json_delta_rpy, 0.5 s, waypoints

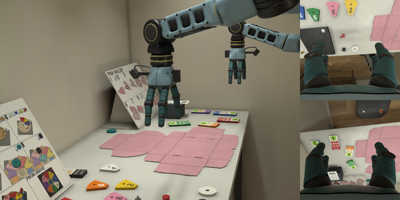R 316 -313 1021, 0 0 -100, 0 100 0, 112, tips 19 -66 131, 19 66 131, -19 66 131, -19 -66 131. L 390 395 1025, 0 0 -100, 0 -100 0, 112, tips 19 66 131, 19 -66 131, -19 -66 131, -19 66 131. Base. Camera 42 1298 1263, 39 -90 -20, -92 -39 -4

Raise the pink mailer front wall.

{"right": {"position": {"x": -1.2, "y": 0.0, "z": 0.3}, "rotation": {"roll": 0.1, "pitch": -0.1, "yaw": 0.0}}, "left": {"position": {"x": -1.3, "y": 0.0, "z": 0.5}, "rotation": {"roll": 0.1, "pitch": -0.1, "yaw": 0.0}}, "base": {"forward": 27.4, "left": 36.9, "turn_left": -3.3}}
